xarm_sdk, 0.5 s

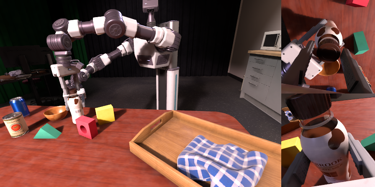R 661 118 98, 18 96 -23, 98 -19 0, 64. L 657 101 173, 0 0 -100, 91 42 0, 52. Camera 719 794 373, -52 -77 -35, -82 58 -5
right.set_servo_cartesian([661.2, 118.3, 98.0, 179.6, -76.7, 79.6])
right.set_gripper_position(525)
left.set_servo_cartesian([657.2, 101.5, 172.7, 180.0, -0.1, 115.1])
left.set_gripper_position(426)

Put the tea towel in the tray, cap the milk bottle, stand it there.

right.set_servo_cartesian([661.2, 118.4, 98.0, 179.0, -76.8, 80.2])
right.set_gripper_position(343)
left.set_servo_cartesian([657.3, 101.5, 172.1, 179.9, -0.3, 177.7])
